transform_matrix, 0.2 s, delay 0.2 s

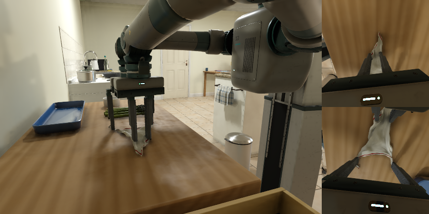R 575 85 13, 0 0 -100, 97 25 0, 127. L 544 225 23, 0 0 -100, 96 30 0, 29. Base. Camera 539 742 235, -10 -96 -24, -99 11 -2
right matrix: -0.245 0.969 0.001 0.575 0.969 0.245 0.004 0.085 0.004 0.002 -1.000 0.013; gripper: 0.127
left matrix: -0.295 0.955 0.002 0.544 0.955 0.295 0.002 0.225 0.001 0.002 -1.000 0.023; gripper: 0.029
base: 0.000 0.000 0.000

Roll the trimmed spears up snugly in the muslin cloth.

right matrix: -0.245 0.970 -0.001 0.575 0.970 0.245 -0.002 0.083 -0.001 -0.002 -1.000 0.009
left matrix: -0.295 0.956 0.001 0.545 0.956 0.295 0.001 0.225 0.001 0.002 -1.000 0.018
